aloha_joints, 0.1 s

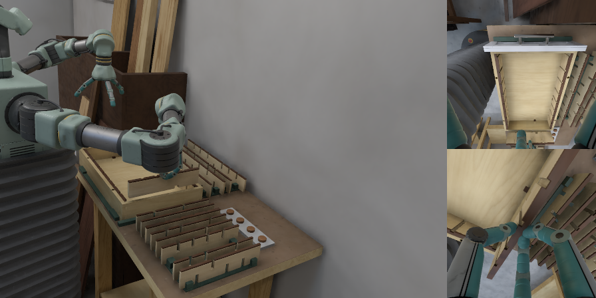R joints 88 70 -81 122 -126 117 -65, 391 -347 141, 1 2 -100, -21 -98 -2, 5, tips 0 -16 146, 7 6 143, -3 6 145. L joints 102 34 -76 106 -126 135 41, 455 150 266, 1 0 -100, 95 30 1, 142, tips 0 109 127, 95 -55 129, -95 -55 129. Torso joints 389. Base. Camera -367 -1246 715, 70 61 -37, 68 -72 11
[1.773, 0.597, -1.330, 1.845, -2.199, 2.364, 0.721, 1.00, 0.000, 0.109, 0.127, 0.095, -0.055, 0.129, -0.095, -0.055, 0.129, 1.533, 1.227, -1.407, 2.138, -2.195, 2.040, -1.131, 0.04, 0.000, -0.016, 0.146, 0.007, 0.006, 0.143, -0.003, 0.006, 0.145, 0.389, 0.000, 0.000, 0.000]

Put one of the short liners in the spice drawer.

[1.771, 0.597, -1.330, 1.846, -2.199, 2.363, 0.723, 1.00, 0.000, 0.109, 0.127, 0.096, -0.055, 0.128, -0.096, -0.055, 0.128, 1.526, 1.211, -1.404, 2.145, -2.194, 2.034, -1.104, 0.13, 0.000, 0.010, 0.131, -0.015, -0.009, 0.124, 0.021, -0.012, 0.121, 0.389, 0.000, 0.000, 0.000]
